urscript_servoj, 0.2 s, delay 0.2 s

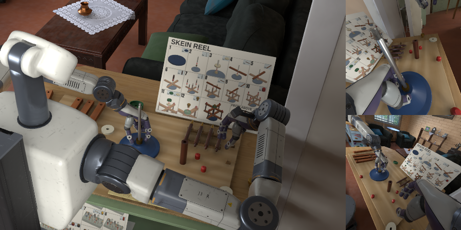R joints 21 77 -7 101 111 -78 -18, 456 -379 931, -21 27 -94, 79 62 0, 30, tips 14 24 125, 24 69 126, 7 69 125, -10 40 66, -22 39 59. L joints 81 26 -102 96 85 -34 26, 493 -61 774, -29 -23 -93, -64 77 1, 22, tips 16 -21 124, 15 -72 126, 6 -43 74, -10 -41 65, -21 -39 59. Torso joints 591. Base. Camera -631 -614 1928, 72 28 -64, 40 -92 6
servoj([0.3744, 1.3354, -0.1301, 1.7558, 1.9377, -1.3699, -0.3057]) # right
rq_move(176) # right
set_thumb([0.014, 0.024, 0.125]) # right
set_index([0.024, 0.069, 0.126]) # right
set_middle([0.007, 0.069, 0.125]) # right
set_ring([-0.010, 0.040, 0.066]) # right
set_little([-0.022, 0.039, 0.059]) # right
servoj([1.4081, 0.4619, -1.7777, 1.6777, 1.4815, -0.5924, 0.4511]) # left
rq_move(198) # left
set_thumb([0.016, -0.021, 0.124]) # left
set_index([0.015, -0.072, 0.126]) # left
set_middle([0.006, -0.043, 0.074]) # left
set_ring([-0.010, -0.041, 0.065]) # left
set_little([-0.021, -0.039, 0.059]) # left
set_torso([0.591])
set_base([0.000, 0.000, 0.0000])

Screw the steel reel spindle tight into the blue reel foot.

servoj([0.3763, 1.3349, -0.1311, 1.7553, 1.9370, -1.3712, -0.3056]) # right
rq_move(175) # right
set_thumb([0.015, 0.025, 0.125]) # right
set_index([0.024, 0.070, 0.125]) # right
set_little([-0.021, 0.039, 0.060]) # right
servoj([1.2770, 0.4852, -1.6660, 1.8946, 0.7230, -0.8877, 1.4379]) # left
rq_move(197) # left
set_middle([0.006, -0.043, 0.075]) # left
set_ring([-0.010, -0.041, 0.066]) # left
set_base([0.000, 0.000, 0.0001])
